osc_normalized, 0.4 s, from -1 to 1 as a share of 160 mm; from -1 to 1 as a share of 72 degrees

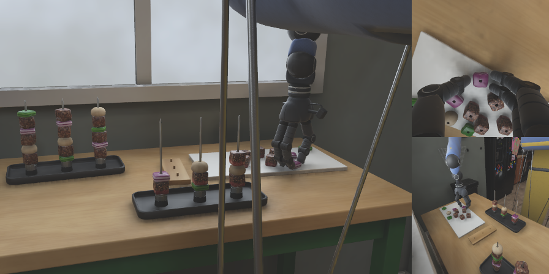R 744 -351 37, -1 0 -100, -31 95 1, 40, tips 0 -32 177, 15 30 178, -15 31 178. Camera -246 346 414, 89 -38 -26, -39 -92 2

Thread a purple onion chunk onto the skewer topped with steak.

[0.002, -0.004, -0.024, 0.000, 0.000, 0.000, 0.78, 0.000, 0.040, 0.000, 0.000, -0.041, 0.000, 0.000, -0.044, 0.000]
